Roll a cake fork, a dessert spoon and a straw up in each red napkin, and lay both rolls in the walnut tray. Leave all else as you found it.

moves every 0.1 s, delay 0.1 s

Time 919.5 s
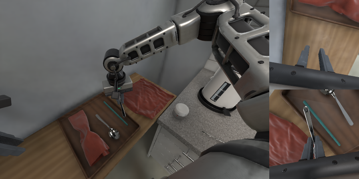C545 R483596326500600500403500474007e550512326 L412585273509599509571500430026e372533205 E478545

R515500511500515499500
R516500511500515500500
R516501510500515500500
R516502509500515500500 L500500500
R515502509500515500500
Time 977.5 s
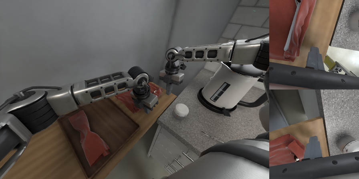C545 R547606347505597476569479431000e594529314 L515606319524597500571483431000e439551283 E478545

L500500507504500503500
L500500507504500503500
L499500507504500503500
L499500508504500503500
L498500507503500502500
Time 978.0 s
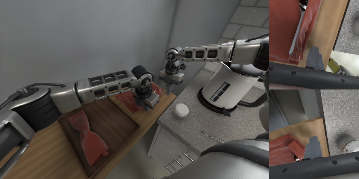C545 R547606347505597476569479431000e594529314 L515606323518598507571492431000e442548284 E478545

L497500506502500502500
L496500505
L497500504
L497500503500500499500
L497499503
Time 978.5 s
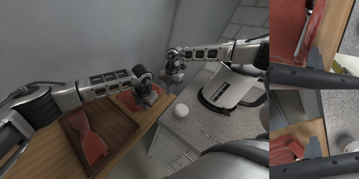C545 R547606347505597476569479431000e594529314 L513606326517598509572494430000e441548284 E478545

L497499504500500499500
L497499505500500499500
L497500504
L496500504
L496499504500500499500
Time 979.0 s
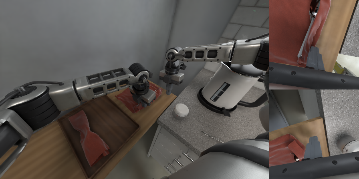C545 R547606347505597476569479431000e594529314 L511606328518598508571493430000e440548284 E478545

L496499504
L496500504499500499500
L496500504
L496500504
L496500504500500499500
